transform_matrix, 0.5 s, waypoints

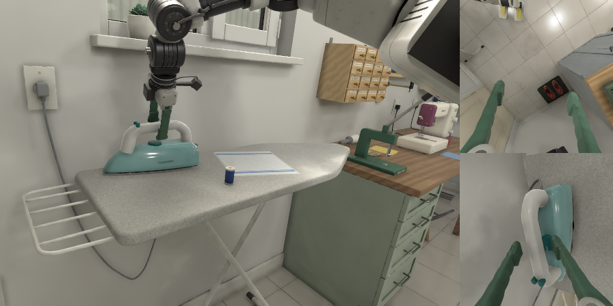R 683 -594 1011, 23 -47 -86, -58 64 -50, 60. L 507 401 1149, 0 0 -100, 0 100 0, 124. Camera 405 237 1222, 7 -95 -31, -99 -10 9
right matrix: -0.783 -0.578 0.227 0.683 -0.609 0.642 -0.466 -0.594 0.124 -0.504 -0.855 1.011; gripper: 0.060
left matrix: -1.000 -0.001 0.000 0.507 -0.001 1.000 0.000 0.401 0.000 0.000 -1.000 1.149; gripper: 0.124

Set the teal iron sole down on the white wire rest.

right matrix: -0.783 -0.579 0.227 0.683 -0.609 0.641 -0.466 -0.594 0.124 -0.504 -0.855 1.011; gripper: 0.004
